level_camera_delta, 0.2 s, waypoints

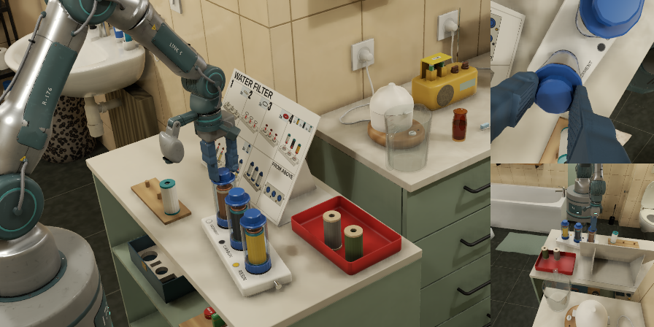R -159 875 1475, -1 100 0, -80 0 -60, 37. Base. Camera 1838, -5 50 86, 100 10 0

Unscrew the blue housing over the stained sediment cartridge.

R508497495500437499491 B500500500
